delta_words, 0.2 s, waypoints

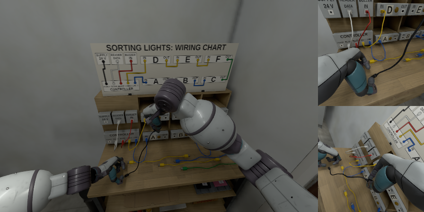R -14 369 451, 18 97 15, -64 0 77, 0, tips 22 44 153, 26 70 155, 9 56 79. L -201 654 396, 50 87 7, 12 0 -99, 19, tips 24 -31 133, 25 -86 135, 9 -54 93. Base. Head 0 29. Camera 694, 0 48 88, 100 0 0

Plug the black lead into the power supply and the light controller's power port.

R right 0t504518493i502483494m500500500 L right 0 open 15t501514514i497482516m500500500 B500500500
